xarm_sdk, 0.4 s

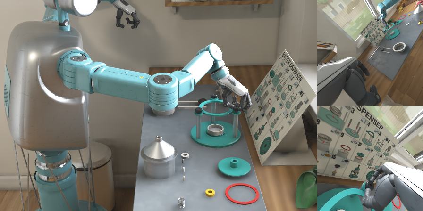R 615 -392 131, 0 1 -100, 55 -84 0, 10, tips 17 29 106, 18 64 108, 7 44 64. L 449 287 273, 0 0 -100, -77 64 1, 20, tips 17 -23 106, 17 -71 108, 6 -44 74. Base. Camera -157 -1600 865, 33 83 -45, 92 -38 -3
right.set_servo_cartesian([615.1, -391.5, 130.8, -179.8, -0.4, 33.3])
right.set_gripper_position(87)
right.move_thumb(17.3, 28.9, 106.4)
right.move_index(18.1, 63.8, 107.8)
right.move_middle(6.5, 43.7, 64.1)
left.set_servo_cartesian([449.4, 287.1, 273.2, 179.7, 0.0, -130.0])
left.set_gripper_position(174)
left.move_thumb(17.1, -22.8, 106.3)
left.move_index(16.9, -71.2, 107.5)
left.move_middle(6.4, -43.9, 74.2)
base.move(0.0, 0.0, 0.0)

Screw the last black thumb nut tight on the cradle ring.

right.set_servo_cartesian([614.7, -389.9, 130.8, -180.1, 0.0, 6.0])
right.set_gripper_position(76)
right.move_thumb(17.2, 29.0, 106.4)
right.move_index(18.0, 63.9, 107.8)
right.move_middle(6.5, 43.6, 64.0)
left.set_servo_cartesian([449.7, 287.1, 273.0, 179.7, -0.1, -130.1])
left.set_gripper_position(180)
left.move_thumb(17.0, -22.3, 105.8)
left.move_index(16.5, -71.6, 108.4)
left.move_middle(6.4, -43.9, 74.3)
base.move(0.1, -0.2, 0.0)
